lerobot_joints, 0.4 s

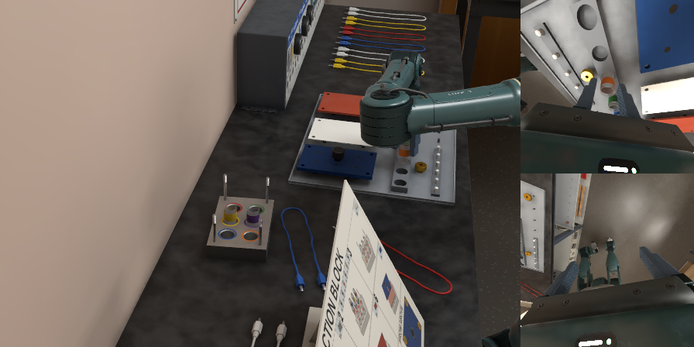R joints 107 41 -70 106 -67 115 -107, 382 -165 327, 0 0 -100, 0 -100 0, 110. L joints 62 79 -71 119 86 -74 156, 384 315 57, 9 -19 -98, 89 45 0, 37. Torso joints 407. Base. Camera -882 1143 889, 79 -31 -52, -35 -94 2
{"right_j1.pos": 107.1, "right_j2.pos": 40.5, "right_j3.pos": -70.2, "right_j4.pos": 105.8, "right_j5.pos": -67.2, "right_j6.pos": 115.1, "right_j7.pos": -107.3, "right_grip.pos": 100, "left_j1.pos": 62.1, "left_j2.pos": 78.8, "left_j3.pos": -71.4, "left_j4.pos": 119.2, "left_j5.pos": 86.0, "left_j6.pos": -73.9, "left_j7.pos": 155.9, "left_grip.pos": 34, "t1.pos": 406.6, "forward.pos": 0.0, "left.pos": 0.0, "turn_left.pos": 0.0}

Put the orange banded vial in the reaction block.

{"right_j1.pos": 107.1, "right_j2.pos": 40.5, "right_j3.pos": -70.2, "right_j4.pos": 105.8, "right_j5.pos": -67.1, "right_j6.pos": 115.1, "right_j7.pos": -107.3, "right_grip.pos": 100, "left_j1.pos": 61.9, "left_j2.pos": 78.8, "left_j3.pos": -71.5, "left_j4.pos": 119.2, "left_j5.pos": 85.8, "left_j6.pos": -73.6, "left_j7.pos": 156.0, "left_grip.pos": 17, "t1.pos": 406.6, "forward.pos": 0.0, "left.pos": 0.0, "turn_left.pos": 0.0}
